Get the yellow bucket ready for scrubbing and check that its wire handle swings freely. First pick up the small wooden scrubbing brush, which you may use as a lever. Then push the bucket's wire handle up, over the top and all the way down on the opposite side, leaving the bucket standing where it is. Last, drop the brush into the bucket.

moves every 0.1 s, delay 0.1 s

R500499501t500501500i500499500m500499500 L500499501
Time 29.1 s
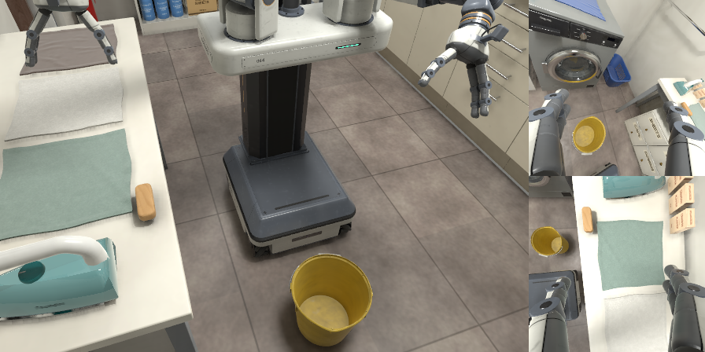C546 R405596422495595470405486473126t500425646i512574647m488574647e424548456 L599610411466554423411456509126t500575645i512426647m488426647e608582480

R502503498499500499500t500509500i500491500m500491500
R506509495498500498500t500512500i500488500m500488500
R511518489496499497500t500511500i500489500m500489500
R516527484494498496500t500508499i500490499m500490499
R520534480492498495500t500507500i500489500m500489500
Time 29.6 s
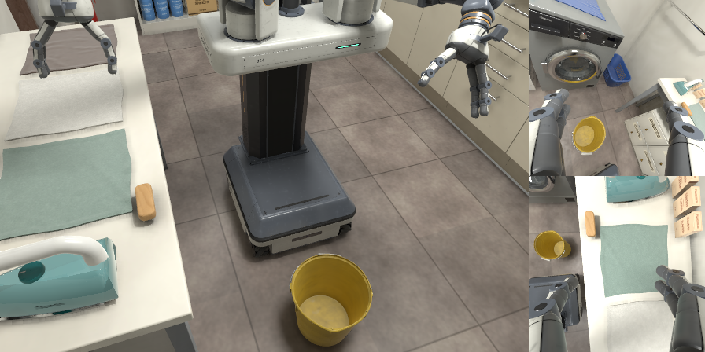C546 R409603417499594466405489472105t500438646i512560647m488560647e426556455 L599610411466554423410456509126t500575645i512426647m488426647e608582480

R522537478491499494500t500506500i500489500m500489500
R522538477491499494500t500506500i500490500m500490500
R522538476491498494500t500507500i500496500m500496500
R522539476490498494500t500507500i500496500m500496500
R522539477490499494500t500501500i500499500m500499500
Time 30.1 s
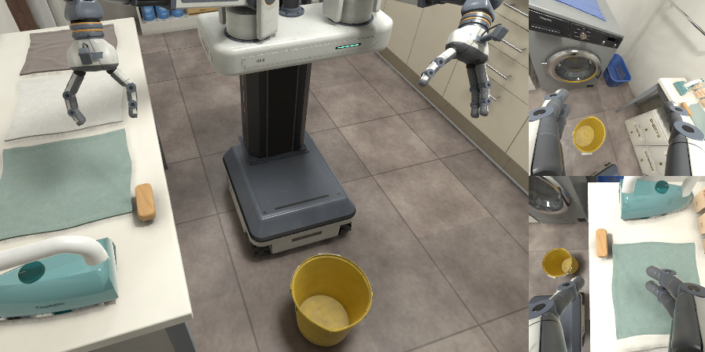C546 R421624404510587451404495471084t500448646i512549647m488549647e431576453 L599610411466554423410456509126t500575645i512426647m488426647e608582480

R521537478491499494500t500506501i500491500m500491500
R520535479492498494500t500501500i500499500m500499500
R517529483493498495500t500503500i500499500m500499500
R512519488495499497500t500513498i500492499m500492499
R507510494497500498500t500502500i500502500m500502500
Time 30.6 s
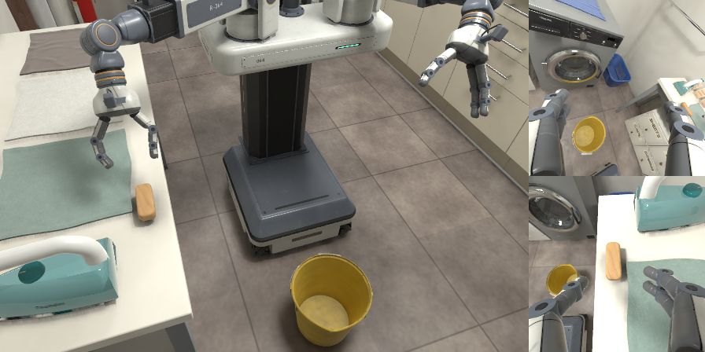C546 R431641394519579441405500469074t500453646i512544647m488544647e434593450 L599610411466554423410456509126t500575645i512426647m488426647e608582480

R503504498498500499500i500502500m500502500
R501501500t500495500
R500500500
hold
hold
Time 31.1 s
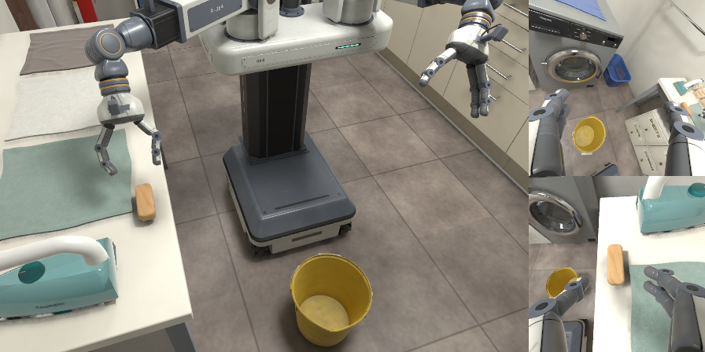C546 R431642393520577440405500469076t500453645i512546647m488546647e435595450 L599610411466554423410456509126t500575645i512426647m488426647e608582480

hold
hold
R500498501
R500497502
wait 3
R502504498t500505500i500495500m500495500
R503510495
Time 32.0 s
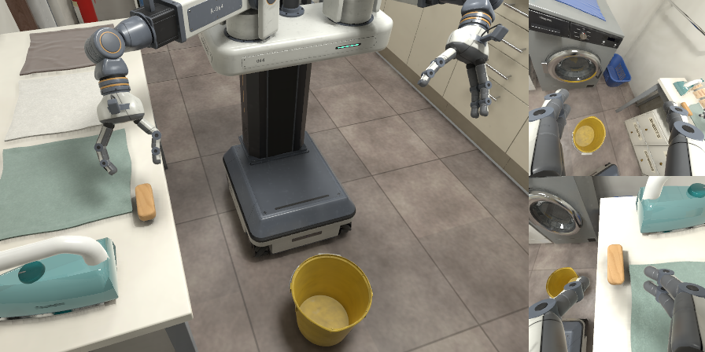C546 R431642393520577440405500469075t500453645i512545647m488545647e435595450 L599610411466554423410456509126t500575645i512426647m488426647e608582480

R504516492t500505500
R504520490t500505500i500495500m500495500
R505523490t500505500i500495500m500495500
R505522490t500505500i500495500m500495500
R504518492t500505500i500495500m500495500
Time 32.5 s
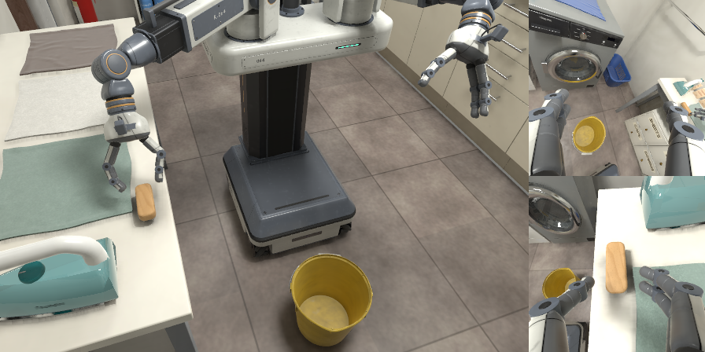C546 R434653388520577440405500469059t500461645i512538647m488538647e436604445 L599610411466554423410456509126t500575645i512426647m488426647e608582480

R504513494t500505500i500495500m500495500
R502506497t500505500i500495500m500495500
R501501500500501500500t500505500i500495500m500495500
R500499501t500505500i500495500m500495500
Rt500505500i500495500m500495500
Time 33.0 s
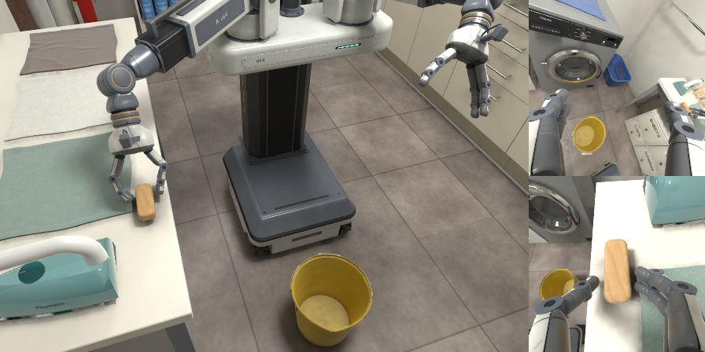C546 R435657386519577440405500470046t500468646i512531647m488531647e437607444 L599610411466554423410456509126t500575645i512426647m488426647e608582480

Rt500505500i500495500m500495500
Rt500505500i500494500m500494500
Rt500505500i500494500m500494500
Rt500505500i500494500m500494500
Rt500501500i500494500m500499500
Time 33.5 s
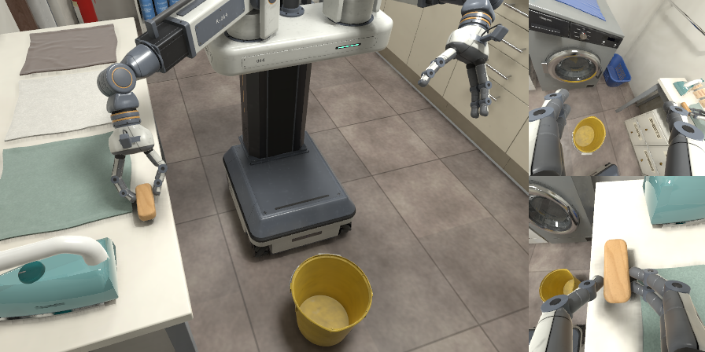C546 R435657386519577440405500470033t500474646i512524647m488524647e437607444 L599610411466554423410456509126t500575645i512426647m488426647e608582480

Rt500507498i500495498m500494498
Rt500520493i500486495m500485495
Rt500532485i500477490m500476490
Rt500533484i500475490m500474490
Rt500533483i500474489m500473489
Rt500532484
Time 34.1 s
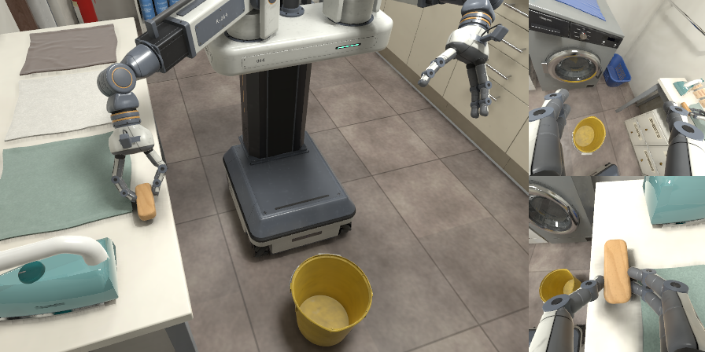C546 R435657386519577440405500470029t500477645i512523646m488523646e437607444 L599610411466554423410456509126t500575645i512426647m488426647e608582480

hold
R500497501
R501489501
R504479502
R509468502
R516461500501501501500
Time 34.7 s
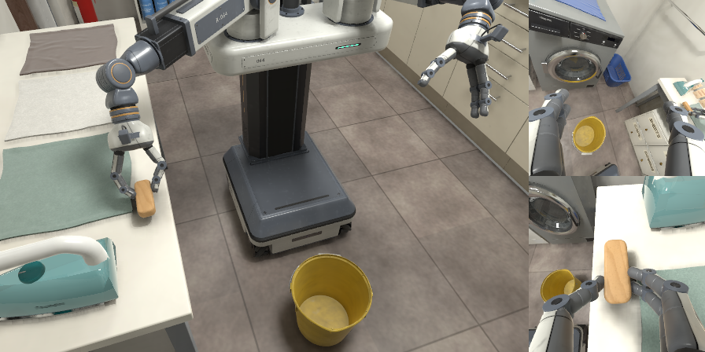C546 R436652386519577440405500470029t500477645i512523646m488523646e439601444 L599610411466554423410456509126t500575645i512426647m488426647e608582480

R530466495503502503500
R543477489505504505500
R552488485506505507500
R555495484506505507500
R556500487507505507500
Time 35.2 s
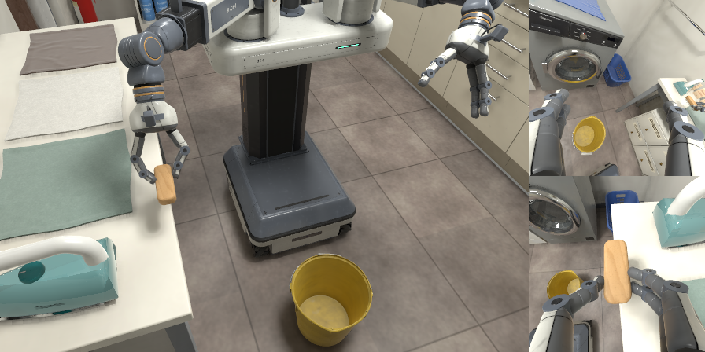C546 R455640382509583445403494476029t500477645i512523646m488523646e462590438 L599610411466554423410456509126t500575645i512426647m488426647e608582480

R556503493507506507500
R556507502507506507500
R555511511506505506500
R551514519506505506500
R547516525506505506500
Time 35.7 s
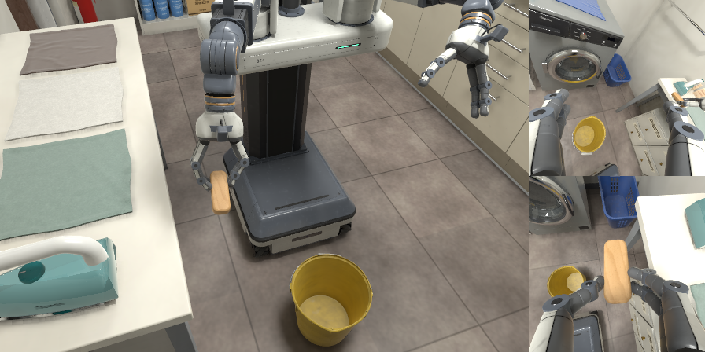C546 R484644382493589456403484484029t500477645i512523646m488523646e492591435 L599610411466554423410456509126t500575645i512426647m488426647e608582480

R544519531506504505500
R542520534506504504500
R540520535505504505500
R539520536505504505500
R539520536505504505500
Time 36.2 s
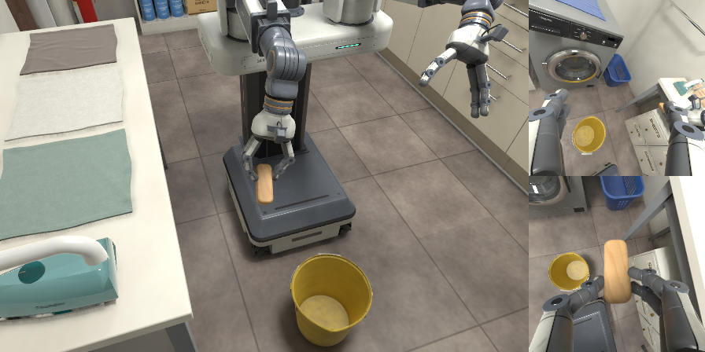C546 R506655399480592465404475490029t500477645i512523646m488523646e514599446 L599610411466554423410456509126t500575645i512426647m488426647e608582480

R539520536506504504500
R539521535506504504500
R539521535506504505500
R539520535506504505500
R539520536505504504500
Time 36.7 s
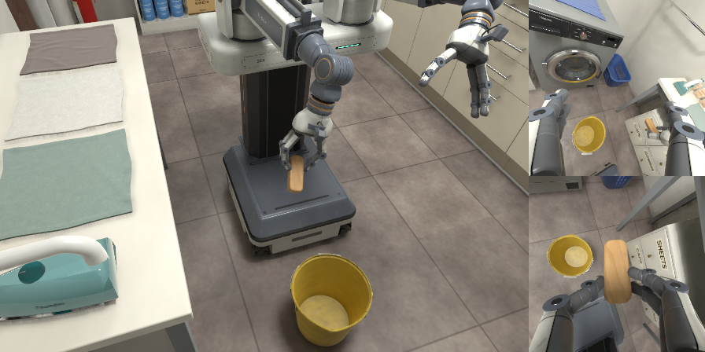C546 R527666418469592476406467494029t500477645i512523646m488523646e535608455 L599610411466554423410456509126t500575645i512426647m488426647e608582480

R539520536505504504500
R539520536506504504500
R539521535506504505500
R539521535506504505500
R540521535506504504500
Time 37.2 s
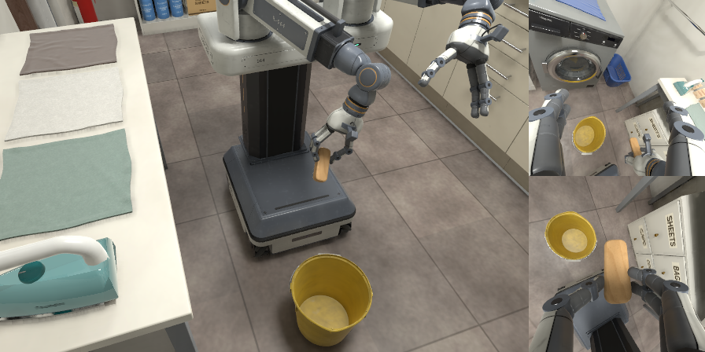C546 R547678437459590487409459498029t500477645i512523646m488523646e556618463 L599610411466554423410456509126t500575645i512426647m488426647e608582480

R539520535506504504500
R537519534505504504500
R535519532505504504500
R528515525504503503500
R519510517503502502500
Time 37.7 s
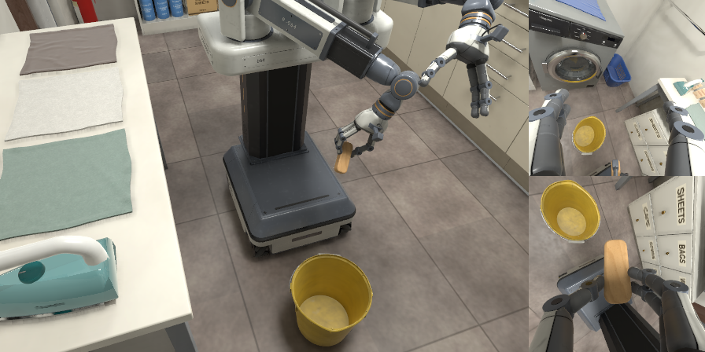C546 R566689455451587498413451500029t500477645i512523646m488523646e577628470 L599610411466554423410456509126t500575645i512426647m488426647e608582480

R509504509
hold
hold
hold
R500498500500501500500
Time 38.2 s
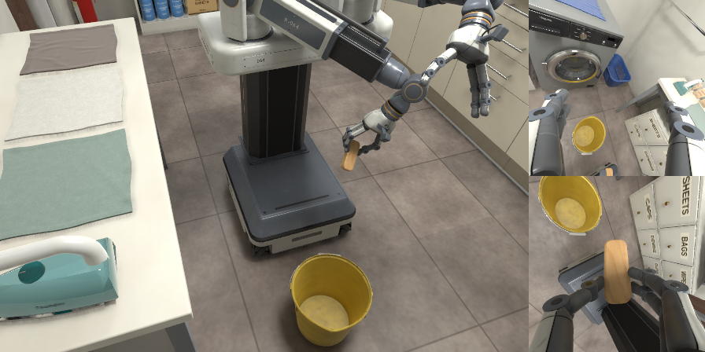C546 R570691458450587500413450500029t500477645i512523646m488523646e579630471 L599610411466554423411456509126t500575645i512426647m488426647e608582480

hold
R500501500 L500500500
R499504500e500505500 L500504500e500505500
R499507501 L499508501
R499510501e500512500 L499511501e500512500
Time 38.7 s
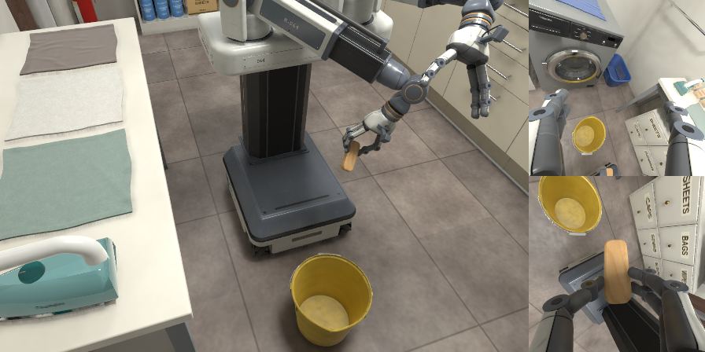C546 R570692458450587501413450501029t500477645i512523646m488523646e579632471 L599612411466554423411456509126t500575645i512426647m488426647e608584480

R500514501e500515500 L499513500e500515500
R500518500e500519500 L500517500e500519500
R500519500e501521500 L499519501e500521500
R500523500e500524500 L499523501e500524501
R500526500e500527500 L499526500e500526500
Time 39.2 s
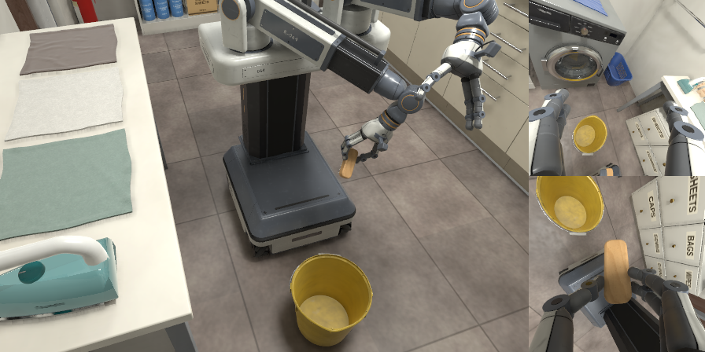C546 R570701458450587501413450501029t500477645i512523646m488523646e580642471 L599621411466554423411456509126t500575645i512426647m488426647e608594480

R499526500e500526500 L500526500e500526500
R499524501e500525500 L500524501e500525500
R499523501e500524500 L499522501e500524501
R500522501e500523500 L499521501e500523500
R500521500e500522500 L499521500e500522500
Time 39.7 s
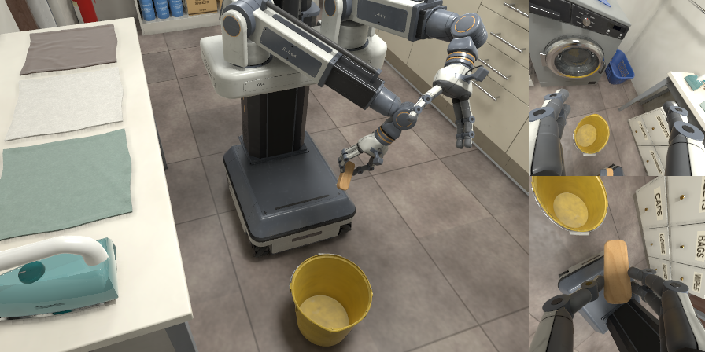C546 R570715458450587501413450501029t500477645i512523646m488523646e580655471 L599635411466554423411456509126t500575645i512426647m488426647e608607480

R500519500e500520500 L500519500e500520500
R499518500e500519500 L499518501e500520500
R499520501e500521500 L499520501e500521501
R500521501e500522500 L499521501e500523500
R500522500e500523500 L500522500e500523500
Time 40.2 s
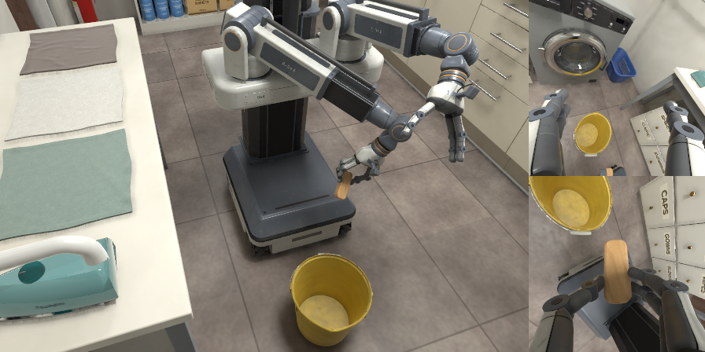C546 R570726458450587501413450501029t500477645i512523646m488523646e580666471 L599646411466554423411456509126t500575645i512426647m488426647e608619480

R500521500e500522500 L500521500e500522500
R499520500e500521500 L500520500e500521500
R499521501e500522500 L499521501e500522500
R500520500e500522500 L499521501e500522500
R500519500e500520500 L499519501e500521500
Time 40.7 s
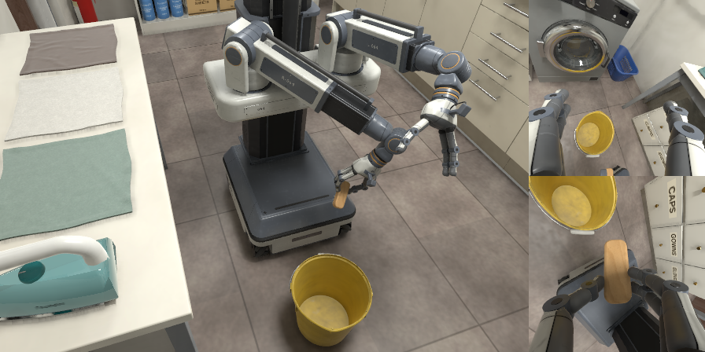C546 R569738458450587501413450501029t500477645i512523646m488523646e580678471 L599658411466554423411456509126t500575645i512426647m488426647e608630480

R500519500e500520500 L500518500e500520500
R499520501e500521500 L500519500e500521500
R500521500e500522500 L500521500e500522500
R500520500e500521500 L499520501e500522500
R500519500e500520500 L499519501e500520501
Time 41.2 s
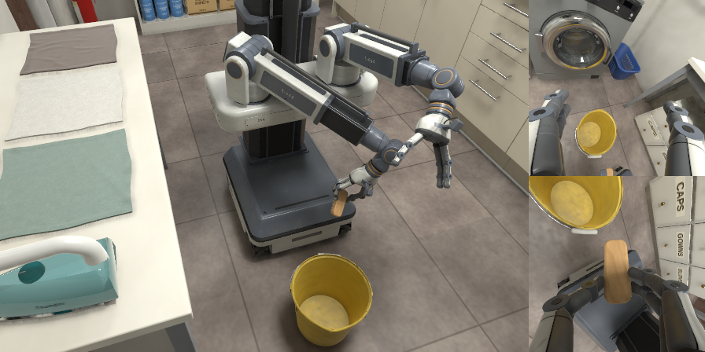C546 R570749458450587501413450501029t500477645i512523646m488523646e580689470 L599669411466554423411456509126t500575645i512426647m488426647e609641480

R499516501e500518500 L499517501e500518500
R500519501e500520500 L500519500e500521500
R500522500e500523500 L500521500e500523500
R500523500e500524500 L499523500e500524500
R499519500e500521500 L499520501e500521500
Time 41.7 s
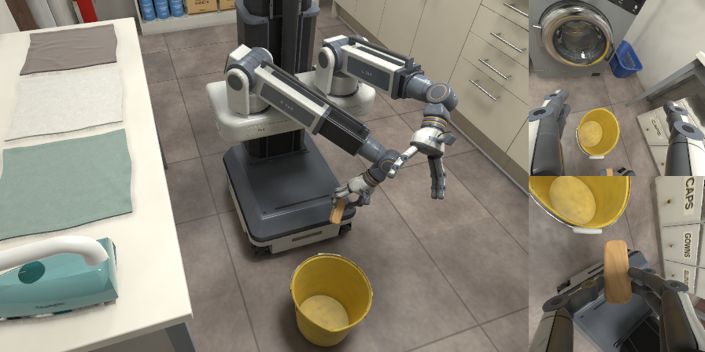C546 R570760458450587501413450501029t500477645i512523646m488523646e580700471 L599680411466554423411456509126t500575645i512426647m488426647e608652480

R499520500e500521500 L499520501e500521500
R500519500e500520500 L500519501e500521500
R500520500e500521500 L500519500e500521500
R500521501e500522500 L500521500e500523500
R500522501e500523500 L499523500e500524500
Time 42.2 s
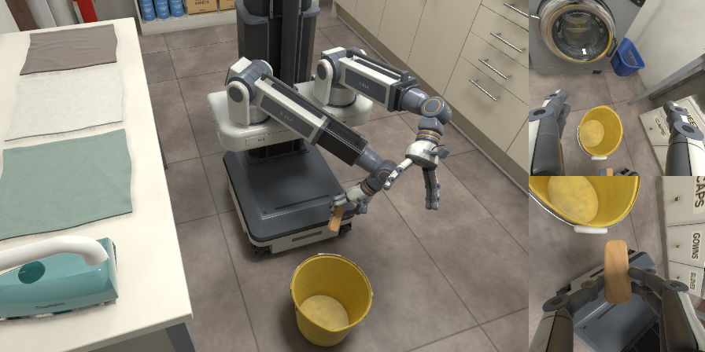C546 R570771458450587501413450501029t500477645i512523646m488523646e580711471 L599691411466554423411456509126t500575645i512426647m488426647e609664480

R500522500e500523500 L499522500e500524500
R500521500e500522500 L500520501e500522500
R499518500e500519500 L500518501e500519500
R500514500e500516500 L500514500e500517500
R500511500e500513500 L499511500e500513499
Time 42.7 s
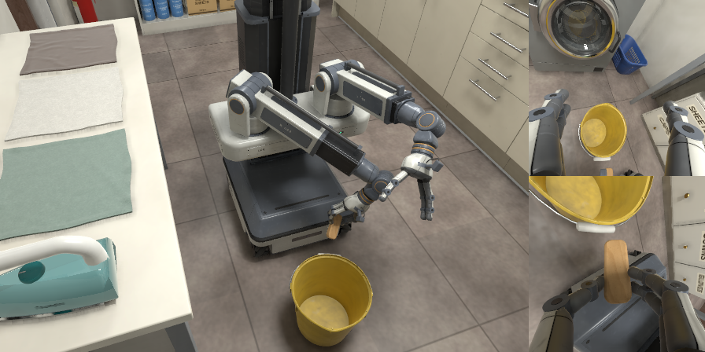C546 R570783458450587501413450501029t500477645i512523646m488523646e580722471 L599702411466554423411456509126t500575645i512426647m488426647e609674480

R500507500e500509500 L499507500e500509500
R500503500 L499504501
hold
L500499500
hold
